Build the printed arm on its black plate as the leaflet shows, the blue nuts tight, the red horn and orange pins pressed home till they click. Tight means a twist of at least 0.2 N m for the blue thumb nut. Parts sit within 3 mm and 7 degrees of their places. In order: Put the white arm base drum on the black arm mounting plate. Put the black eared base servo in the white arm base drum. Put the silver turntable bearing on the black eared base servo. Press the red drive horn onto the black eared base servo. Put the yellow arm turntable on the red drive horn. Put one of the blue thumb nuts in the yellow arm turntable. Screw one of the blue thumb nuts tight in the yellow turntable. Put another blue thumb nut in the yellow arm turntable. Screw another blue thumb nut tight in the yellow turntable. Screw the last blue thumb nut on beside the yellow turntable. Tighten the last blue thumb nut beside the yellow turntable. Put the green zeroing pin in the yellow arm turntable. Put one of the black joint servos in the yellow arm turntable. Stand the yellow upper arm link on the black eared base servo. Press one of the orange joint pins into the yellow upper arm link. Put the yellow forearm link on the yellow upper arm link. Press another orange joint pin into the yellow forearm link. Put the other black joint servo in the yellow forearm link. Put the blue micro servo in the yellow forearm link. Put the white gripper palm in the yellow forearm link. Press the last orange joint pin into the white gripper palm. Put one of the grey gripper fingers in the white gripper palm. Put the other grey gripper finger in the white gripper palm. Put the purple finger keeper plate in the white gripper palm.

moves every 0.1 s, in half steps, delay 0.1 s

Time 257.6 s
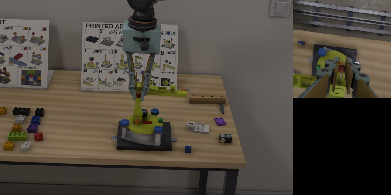C530 R504706609498600500400498503014e606574569

R500500511
R499500513
R501498513500502500500
R500498515497504501500
R500498515497504501500
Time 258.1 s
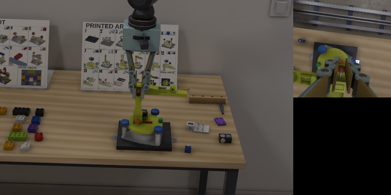C530 R504706612498600500400498504014e606575571

R500500515498504499500
R501500513
R501500513500502500500
R500500511
R501500512
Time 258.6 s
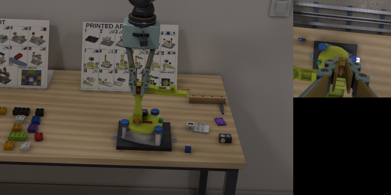C530 R504706615498600498400498506014e606576574

R501500513
R501500513
R501500512
R501500512
hold
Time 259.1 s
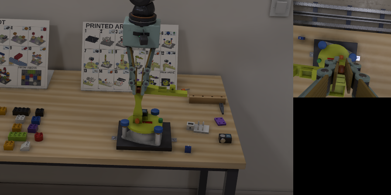C530 R504706618498600497400498507014e606577575

hold
R499502502
R499502497502498501500
R500502496503496499500
R501502494503494499500
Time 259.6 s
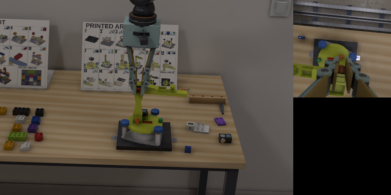C530 R504706618498600498400498506014e606577575

R501502492
R501502492502498501500
hold
R499500497500498500500
hold
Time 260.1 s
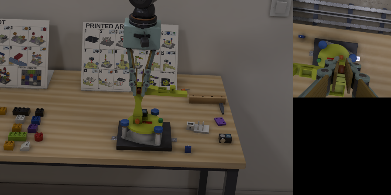C530 R504706616498600500400498503014e606576573

R500500500
hold
R500500500500500500510
R500502500500500500507
hold
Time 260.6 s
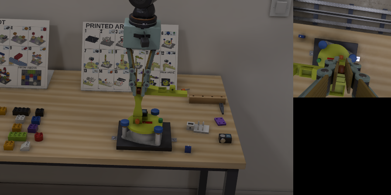C530 R504706616498600500400498503015e606576573

R500500500
hold
hold
hold
R500482500
R503464499500500500503
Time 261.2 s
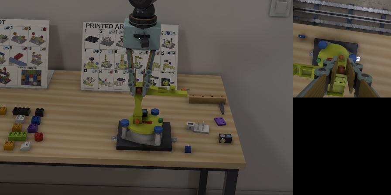C530 R504706616498600500400498503021e606576573

R516448489
R530450476500500500506
R559482456
R582524445499500497505
R597552445
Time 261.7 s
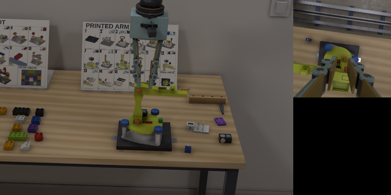C530 R511696611497600500400497503027e614568568

R606558455499500497506
R613562478
R614566505497500497505
R611568532498500495500
R607566546498500495505
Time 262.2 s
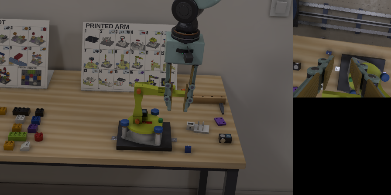C530 R540713602497600500400497503043e629557564

R603564553
R604564556500500496506
R604566556
R603566555502500496504
R592566548
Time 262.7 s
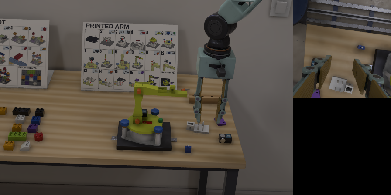C530 R569732615498600499400498502055e635557575

R579566540502500495500
R548558526
R517542510
R501522503
hold
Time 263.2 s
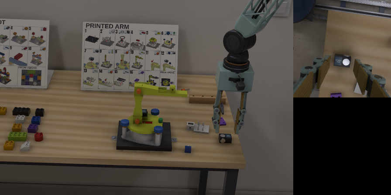C530 R587748624499600498400499502059e635562587

hold
hold
hold
hold
R500512500
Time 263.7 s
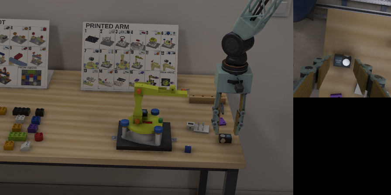C530 R586748624500600500400500502059e634562587

R500522500
R498526499
R500522500
R500514500
hold
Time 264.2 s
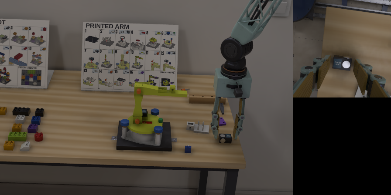C530 R586753624500600500400500502059e630565589

hold
R500500500500500500472
hold
hold
hold
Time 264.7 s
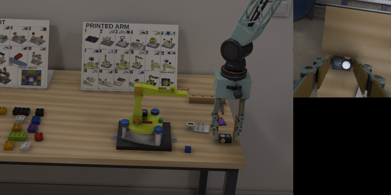C530 R586754624500600500400500502055e630566590

hold
hold
hold
hold
R500482500
R495462502
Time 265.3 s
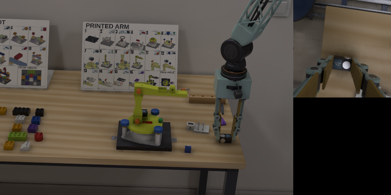C530 R586754624500600500400500502043e630566590

R470436513
R443420525500500500500
R419412534
R405416541
R397420544499500502500
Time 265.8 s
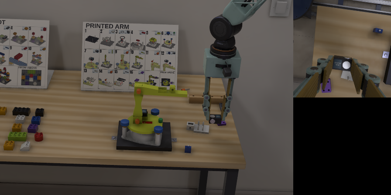C530 R573734630500600500400500502043e635560584

R397418539
R395416530
R393414520
R391414508502500505500
R392416497
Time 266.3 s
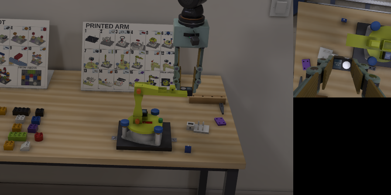C530 R545710638501600499400501503043e629564583

R390418486
R391420480
R394434477
R402456480
R426504484
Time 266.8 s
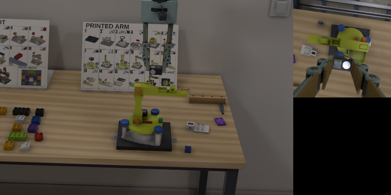C530 R516689634500600500400500503043e617570580

R454548490
R477560496
R492544499
R498524499500502504500
hold
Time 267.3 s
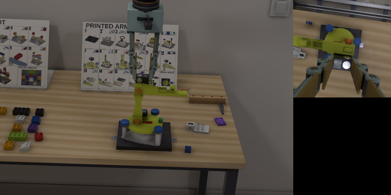C530 R507699633499600500400499503043e608577581

hold
hold
hold
R500502500502498501500
R500506500
R500508500
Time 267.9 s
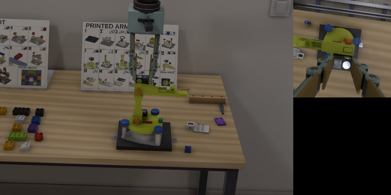C530 R507699633498600500400498503043e608577581

R500510500
R500510500
R500514500
R500518500
R500512500
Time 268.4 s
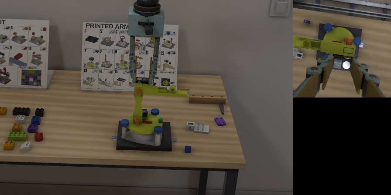C530 R507702633498600501400498503043e608577581

hold
hold
hold
R500500500500500500510
R500500500500500500509
hold
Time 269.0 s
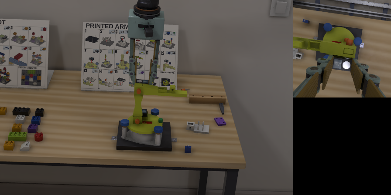C530 R507704633497600501400497503043e608578581

hold
hold
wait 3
R500484500
R499466497500502500500
R496450479500508500500
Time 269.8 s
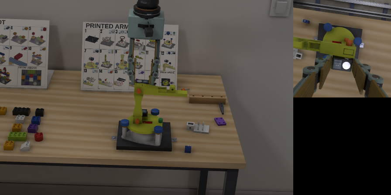C530 R507703633497600501400497503053e608577581

R494454456499516502496
R490484425499528502500
R489516403498536504493
R488540394498542505500
R501544400498548505496
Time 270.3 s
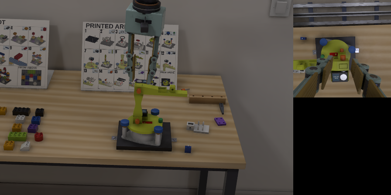C530 R505696618495600501403495523046e611572572

R520550417495556506500
R542556440494560508497
R563556471491560509500
R576556492491560509496
R583556511490560507500
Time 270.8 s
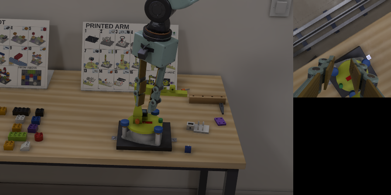C530 R512711598489599503428491569039e616565562

R587552515490558507496
R588554520490556507500
R588554518490556507497
R586556519489556504500
R580556518489552504500
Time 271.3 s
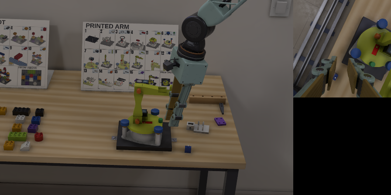C530 R536727602482598502478494597028e627559566

R561566514492540503500
R542574508496526500500
R523564504499514497500
R509544500499504497500
R501520498
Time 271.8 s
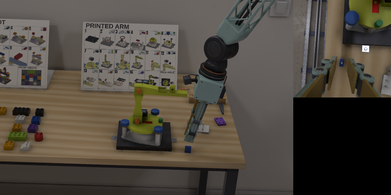C530 R551744605479598502511500599028e625562573

hold
hold
hold
R502516501
R502530501
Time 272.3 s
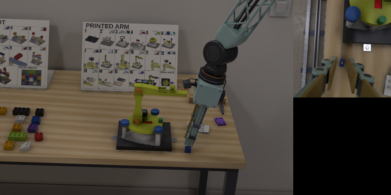C530 R551747605479598502511500599028e623564574

R500536500
R500528500
R500516500
hold
hold
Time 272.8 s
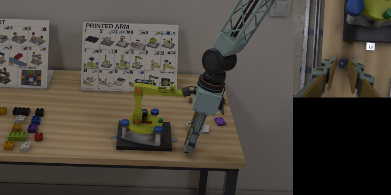C530 R551754605480598502511500599028e618568576

R500500500500500500472
hold
hold
hold
hold
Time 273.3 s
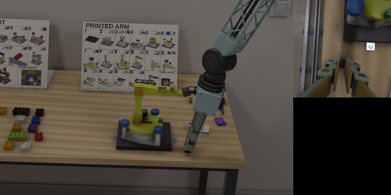C530 R551754605480598502511500599011e618568576

hold
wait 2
R500484500
R500464500
R500440500
R500424500
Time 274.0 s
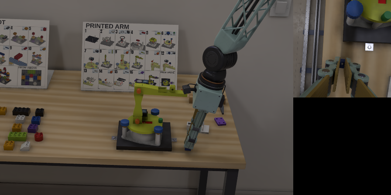C530 R551750605479598502511500599011e621565575

R500414500
R500414500
R500416500
R500414500
R497412501
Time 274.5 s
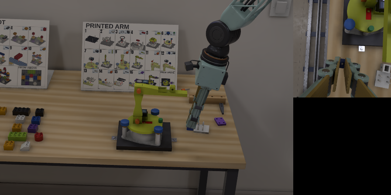C530 R551728605479598502511500599011e636554567

R497412503
R488412508
R477410516500498500500
R457414533500496500500
R437424548497494501500
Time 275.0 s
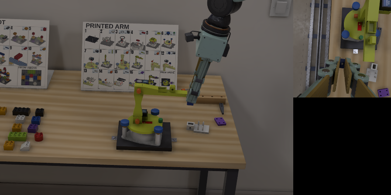C530 R549703606479598502510500599011e648547561

R420444561497492501500
R413462566498492504500
R426500559499494506500
R447534540501496507500
R471548520
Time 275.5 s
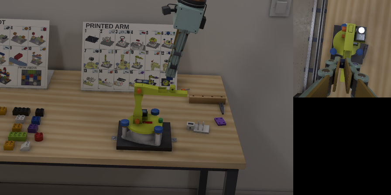C530 R530690622480598498504502600011e638554569

R490540507
R499522502
hold
hold
hold
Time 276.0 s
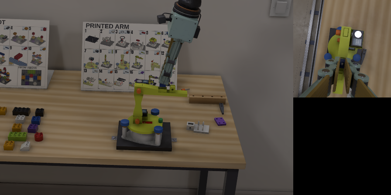C530 R527698624477597500503501600011e634557572

R500502500498500499500
R500504500
R500506500498500499500
R500508500
R500510500
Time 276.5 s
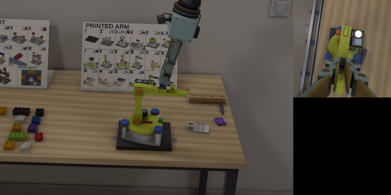C530 R527698624477597499503502600011e634557573

R498510499
R498514499
R500516500
R500512500
hold
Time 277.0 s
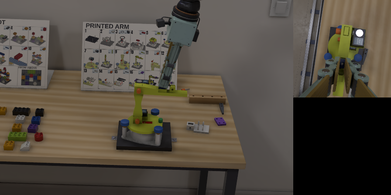C530 R526702624477597499503502600011e632558574

hold
R500500500500500500510
R500500500500500500509
hold
hold
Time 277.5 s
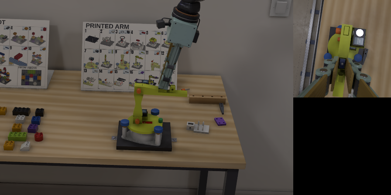C530 R526702624477597499503502600021e632558574

hold
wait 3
R500484500
R502464501500500500503
R513446510500502496500
R527448523499504493509
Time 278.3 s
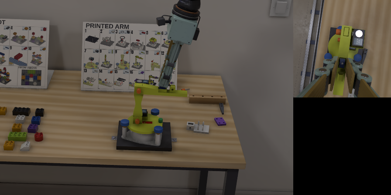C530 R527699624477597499503502600020e634557573

R554482542499508487500
R575520558499510482507
R581548563500510480500
R582558561501510478503
R567570550502510481500
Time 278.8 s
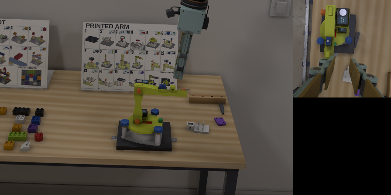C530 R542697636488599499511502599036e637557577

R550582540503508484500
R533584524503504488500
R520580513503502493500
R510578507
R504576502
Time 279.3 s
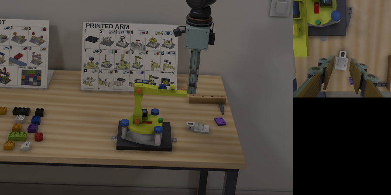C530 R554717645499600499517501599039e631564587

R500572500
R501570498
R500572500
R500570500
R500556500
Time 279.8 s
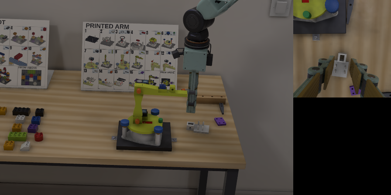C530 R555738645500600500517500599039e623572593

R501540498
R500520500
R500508500
hold
hold
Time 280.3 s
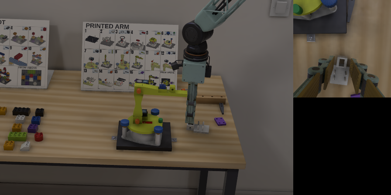C530 R555747645500600500517500599039e619576596

R500514500
R500530500
R500538500
R500532500
R500518500
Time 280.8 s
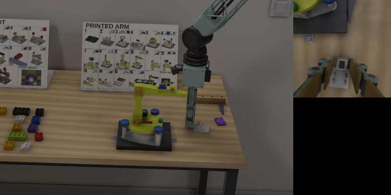C530 R555753645500600500517500599039e616579598

hold
hold
R500500500500500500473
hold
hold
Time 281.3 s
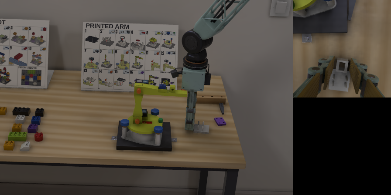C530 R555755645500600500517500599039e615580599

hold
hold
hold
hold
hold
R500482500
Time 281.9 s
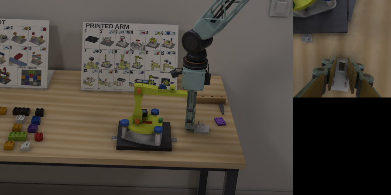C530 R555755645500600500517500599026e615580599

R500460500
R502432501
R500418500
R500408500
R498408499
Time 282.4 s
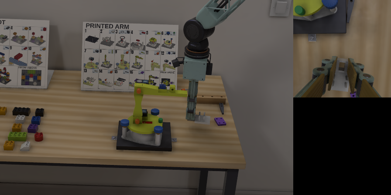C530 R555742645499600501517499599026e621573594

R498406499
R495406496
R484402486498498499500
R474400475498494499500
R459400460498492499500
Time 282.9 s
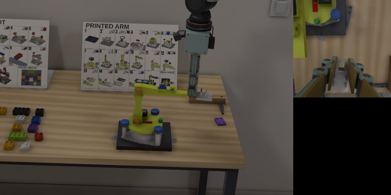C530 R553716644499600501516500599026e631563585

R445404447497490501500
R434412437496488500500
R432424437496488500500
R443464446497490501500
R458506462497492503500
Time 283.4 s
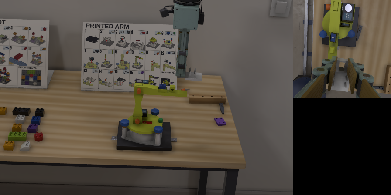C530 R539691629499600500507500600026e632558574

R477534479
R493538492
R500524500
hold
R500500500
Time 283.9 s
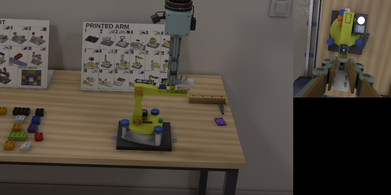C530 R533696624498600498503502600026e628561573

hold
hold
hold
R500502500
R500506500503500499500
